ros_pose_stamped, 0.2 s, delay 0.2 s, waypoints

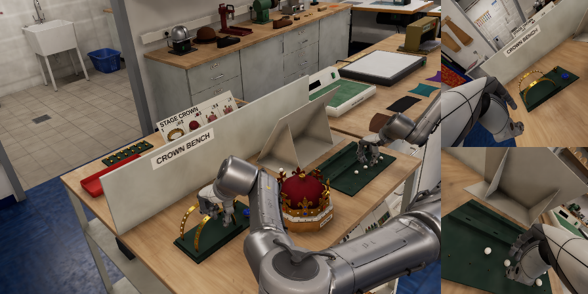R 551 -342 904, 0 0 -100, 98 -20 0, 21, tips 15 32 135, 25 69 135, 6 69 136, -11 44 71. L 568 424 1101, 0 0 -100, -100 0 0, 16, tips 15 -28 134, 17 -73 135, 7 -47 80, -11 -44 71. Base. Camera -81 898 1797, 68 -53 -50, -66 -74 -11
right_pose: {position: {x: 0.5506, y: -0.3424, z: 0.9043}, orientation: {x: -0.774, y: -0.633, z: -0.001, w: 0.001}}
right_gripper: {position: 0.0206}
right_thumb: {thumb_x: 0.0155, thumb_y: 0.0321, thumb_z: 0.1345}
right_index: {index_x: 0.0255, index_y: 0.0688, index_z: 0.1354}
right_middle: {middle_x: 0.0064, middle_y: 0.0691, middle_z: 0.1356}
right_ring: {ring_x: -0.0106, ring_y: 0.0436, ring_z: 0.0711}
left_pose: {position: {x: 0.5685, y: 0.4242, z: 1.1009}, orientation: {x: -0.708, y: 0.706, z: 0.001, w: 0.000}}
left_gripper: {position: 0.0161}
left_thumb: {thumb_x: 0.0149, thumb_y: -0.0278, thumb_z: 0.1337}
left_index: {index_x: 0.0166, index_y: -0.0732, index_z: 0.1350}
left_middle: {middle_x: 0.0069, middle_y: -0.0470, middle_z: 0.0804}
left_ring: {ring_x: -0.0109, ring_y: -0.0436, ring_z: 0.0714}
base: {forward: 0.0000, left: 0.0000, turn_left: 0.000}

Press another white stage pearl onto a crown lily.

right_pose: {position: {x: 0.5512, y: -0.3411, z: 0.9020}, orientation: {x: -0.773, y: -0.634, z: 0.000, w: 0.002}}
right_gripper: {position: 0.0207}
right_thumb: {thumb_x: 0.0153, thumb_y: 0.0317, thumb_z: 0.1336}
right_index: {index_x: 0.0256, index_y: 0.0690, index_z: 0.1354}
right_middle: {middle_x: 0.0064, middle_y: 0.0695, middle_z: 0.1352}
right_ring: {ring_x: -0.0106, ring_y: 0.0436, ring_z: 0.0712}
left_pose: {position: {x: 0.5686, y: 0.4243, z: 1.1007}, orientation: {x: -0.706, y: 0.708, z: 0.001, w: 0.001}}
left_gripper: {position: 0.0160}
left_thumb: {thumb_x: 0.0150, thumb_y: -0.0275, thumb_z: 0.1337}
left_index: {index_x: 0.0164, index_y: -0.0723, index_z: 0.1349}
left_middle: {middle_x: 0.0070, middle_y: -0.0472, middle_z: 0.0797}
left_ring: {ring_x: -0.0109, ring_y: -0.0436, ring_z: 0.0717}
